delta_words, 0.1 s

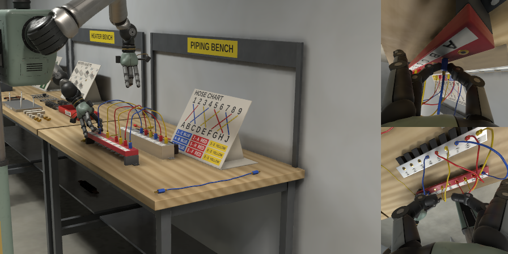R -269 313 2341, 0 100 -2, 26 -2 -97, 24, tips 0 -22 129, 23 103 129, 0 20 131, -23 103 129. L -424 526 2412, 62 73 -29, 40 2 92, 6, tips 0 13 143, 23 -84 143, 0 -11 145, -23 -78 145. Base. Camera 608, 0 21 98, 100 0 0

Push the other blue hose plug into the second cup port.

R right 1 away 1 tipaway 0 close 1t500500500i500500500m500499500r500501500 L left 3 down 12 away 1 tipleft 1 close 6t500477487i500494496m500535478r500500500 B500500500
